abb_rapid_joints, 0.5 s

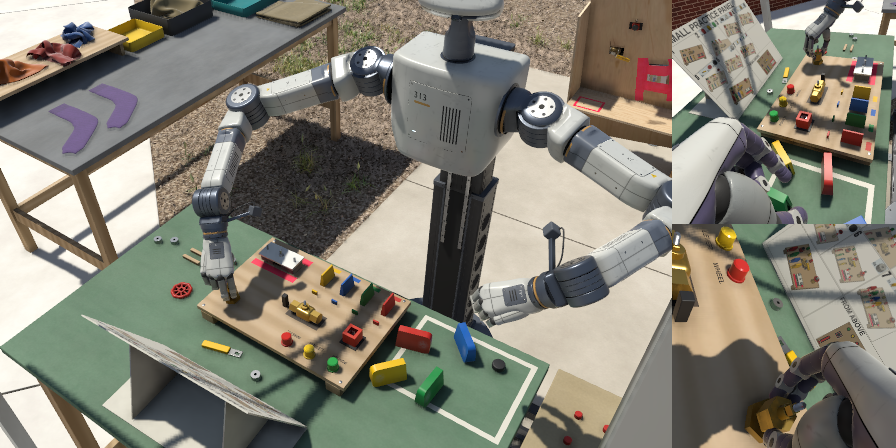R joints 61 56 -77 82 90 -42 -24, 606 -296 917, 0 -1 -100, 74 68 -1, 21, tips 14 30 124, 24 66 126, 6 64 125, -10 40 60, -21 40 54. L joints 62 73 -59 95 124 -74 -24, 469 301 1100, -38 -32 -87, -65 76 0, 14, tips 15 -26 125, 15 -67 126, 7 -43 74, -10 -40 66, -21 -39 59. Torso joints 788. Base. Camera 1294 532 2013, -61 -44 -65, -57 82 -3
T_ROB_R: MoveAbsJ [60.9,55.7,-77.0,82.0,89.7,-42.2,-24.2], vmax, fine, tool0;
T_ROB_R: g_MoveTo 20.5;
T_ROB_R: Set_thumb [14.1,29.6,124.0];
T_ROB_R: Set_index [24.1,65.8,125.5];
T_ROB_R: Set_middle [6.4,64.5,124.6];
T_ROB_R: Set_ring [-10.0,40.2,60.0];
T_ROB_R: Set_little [-21.4,39.6,54.0];
T_ROB_L: MoveAbsJ [61.6,72.5,-59.3,95.3,124.0,-73.7,-23.9], vmax, fine, tool0;
T_ROB_L: g_MoveTo 13.6;
T_ROB_L: Set_thumb [15.2,-26.5,124.8];
T_ROB_L: Set_index [15.2,-66.9,125.5];
T_ROB_L: Set_middle [6.5,-43.3,73.9];
T_ROB_L: Set_ring [-10.3,-40.0,65.9];
T_ROB_L: Set_little [-21.2,-39.1,59.4];
Set_torso [788.3];
Set_base [0.0,0.0,0.0];

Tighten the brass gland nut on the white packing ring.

T_ROB_R: MoveAbsJ [57.8,55.1,-76.3,95.1,41.6,-52.9,52.0], vmax, fine, tool0;
T_ROB_R: g_MoveTo 5.8;
T_ROB_R: Set_thumb [17.6,44.0,120.1];
T_ROB_R: Set_index [22.6,57.6,123.3];
T_ROB_R: Set_middle [6.2,59.5,122.8];
T_ROB_R: Set_ring [-10.0,41.6,56.8];
T_ROB_R: Set_little [-21.5,41.1,51.4];
T_ROB_L: MoveAbsJ [61.6,72.4,-59.3,95.2,124.0,-73.8,-23.9], vmax, fine, tool0;
T_ROB_L: g_MoveTo 13.5;
T_ROB_L: Set_thumb [15.0,-26.3,124.7];
T_ROB_L: Set_index [15.1,-66.8,125.5];
T_ROB_L: Set_middle [5.7,-43.5,73.5];
T_ROB_L: Set_ring [-10.4,-39.9,65.9];
T_ROB_L: Set_little [-21.5,-39.1,59.5];
Set_base [0.0,0.1,0.0];
